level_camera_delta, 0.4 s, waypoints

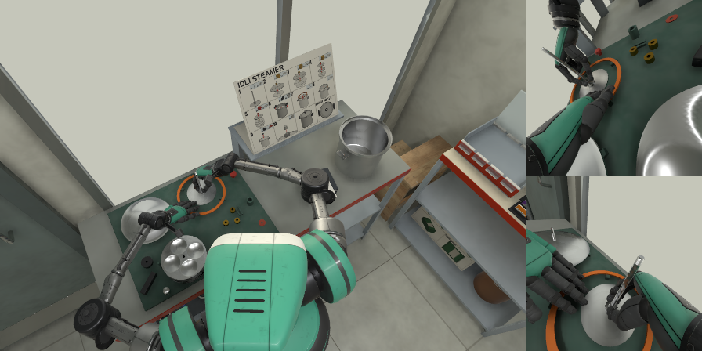R -259 1214 708, -20 94 -29, -84 -1 54, 8, tips 14 38 123, 24 60 125, 7 63 124, -10 40 59, -21 40 53. L -326 1244 555, -4 100 -7, -49 -8 -87, 28, tips 56 -104 74, 27 -141 100, 4 -154 101, -17 -145 98, -40 -120 88. Base. Camera 1252, 0 84 54, 100 0 0

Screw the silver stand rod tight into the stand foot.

R501504497499565500492t503509497i498494498m500495499r500501498l500502498 L500501500499499501498t500500500i501498497m500504505r500500501l500498497 B500500499
